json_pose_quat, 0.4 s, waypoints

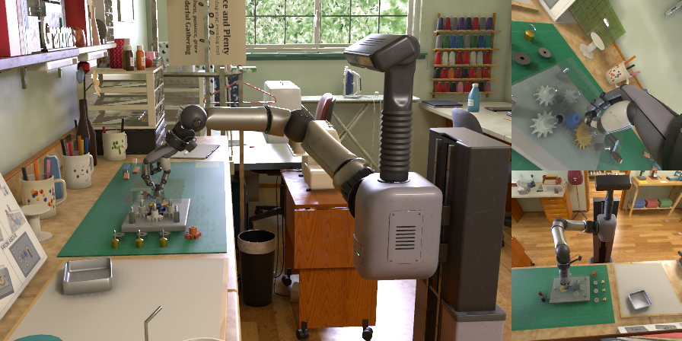R 593 -293 96, 2 -4 -100, 100 0 2, 7, tips 13 29 104, 19 48 105, 5 50 105, -8 35 47. Base. Camera 428 1219 496, -6 -97 -23, -100 6 0
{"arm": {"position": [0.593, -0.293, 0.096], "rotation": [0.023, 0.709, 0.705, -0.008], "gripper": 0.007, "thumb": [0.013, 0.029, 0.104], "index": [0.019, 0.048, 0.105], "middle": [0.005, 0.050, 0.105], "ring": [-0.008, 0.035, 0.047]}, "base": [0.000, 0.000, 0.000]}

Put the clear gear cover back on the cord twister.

{"arm": {"position": [0.592, -0.292, 0.090], "rotation": [0.021, 0.709, 0.705, -0.005], "gripper": 0.000, "thumb": [0.014, 0.043, 0.099], "index": [0.018, 0.041, 0.103], "middle": [0.005, 0.042, 0.102]}}
